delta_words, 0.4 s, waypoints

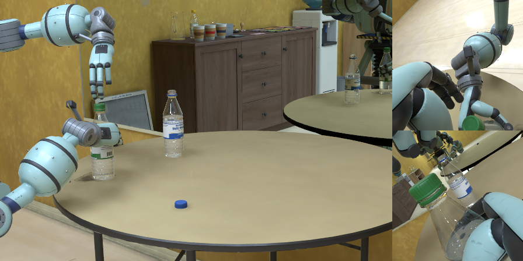R -293 434 1832, -38 41 83, 91 0 41, 34, tips 15 20 123, 20 69 124, 6 70 124, -12 78 121. L -281 300 1810, 0 100 0, -6 0 100, 49, tips 15 -15 124, 24 -79 125, 6 -79 125, -10 -40 66. Camera 1294, -1 22 97, 100 3 0

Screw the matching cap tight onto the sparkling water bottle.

R right 13 up 26 near 14 cw 2 close 15t500522496i500487498m499490496r500494499 L right 1 up 39 tipaway 0 open 1t500500500i500500500m500499500r500500500
